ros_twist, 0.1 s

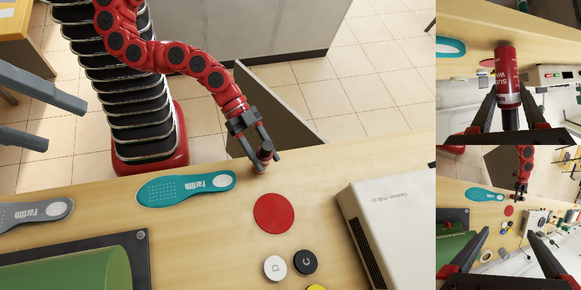R 647 91 1309, 5 62 -79, -8 79 61, 80. L 610 427 984, 84 37 -39, -40 92 0, 40. Camera 843 249 1579, -45 10 -89, 18 98 2

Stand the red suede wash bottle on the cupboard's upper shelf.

right_twist: {linear: {x: 0.000, y: 0.000, z: 0.000}, angular: {x: 0.00, y: 0.00, z: 0.00}}
right_gripper: {position: 0.080}
left_twist: {linear: {x: -0.228, y: -0.001, z: -0.009}, angular: {x: -0.01, y: 0.01, z: 0.14}}
left_gripper: {position: 0.031}
